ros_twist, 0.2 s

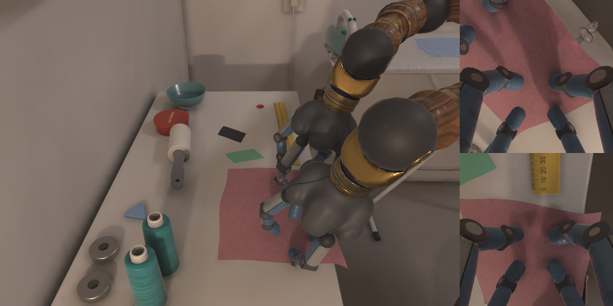R 800 -71 26, 35 0 -94, -66 71 -25, 50, tips 0 -36 179, 34 1 179, 0 34 179, -36 0 179. L 814 84 29, 30 -30 -90, -95 -4 -30, 51, tips 0 35 179, 36 0 179, 0 -36 179, -36 0 179. Camera 888 519 504, 7 -81 -58, -100 -6 -3

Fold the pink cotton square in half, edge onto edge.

right_twist: {linear: {x: 0.000, y: 0.000, z: 0.000}, angular: {x: 0.00, y: 0.00, z: 0.00}}
right_gripper: {position: 0.065}
right_thumb: {thumb_x: 0.000, thumb_y: -0.015, thumb_z: 0.000}
right_index: {index_x: 0.015, index_y: 0.000, index_z: -0.005}
right_middle: {middle_x: -0.001, middle_y: 0.023, middle_z: -0.002}
right_ring: {ring_x: -0.014, ring_y: 0.000, ring_z: 0.001}
left_twist: {linear: {x: -0.002, y: 0.001, z: 0.002}, angular: {x: 0.00, y: 0.00, z: 0.00}}
left_gripper: {position: 0.067}
left_thumb: {thumb_x: 0.000, thumb_y: 0.018, thumb_z: 0.001}
left_index: {index_x: 0.015, index_y: 0.000, index_z: -0.003}
left_middle: {middle_x: 0.000, middle_y: -0.015, middle_z: -0.003}
left_ring: {ring_x: -0.017, ring_y: -0.002, ring_z: -0.004}
